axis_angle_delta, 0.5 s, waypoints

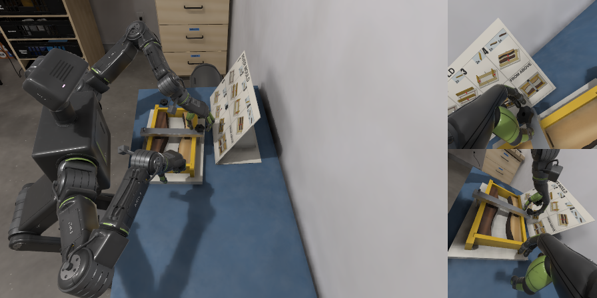R 320 -180 126, 0 0 -100, 65 76 0, 49, tips 15 15 125, 24 79 125, 7 79 125, -10 40 66, -21 39 59. L 461 30 113, -1 0 -100, -97 22 0, 49, tips 15 -15 125, 23 -79 125, 6 -79 125, -10 -40 66, -22 -39 60. Base. Camera 334 -766 946, 18 61 -77, 97 -24 4

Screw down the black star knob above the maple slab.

right position: 0.0 -0.1 0.0; thumb: 0.0 0.0 0.0; index: 0.0 0.0 0.0; middle: 0.0 0.0 0.0; little: 0.0 0.0 0.0
left position: 0.0 -0.2 0.0; rotation: 0.01 0.00 1.00 57.6; thumb: 0.0 0.1 0.0; index: 0.0 0.0 0.0; middle: 0.0 -0.1 0.0; ring: 0.0 0.0 0.0; little: 0.0 0.0 -0.1
base: 0.0 0.0 0.0
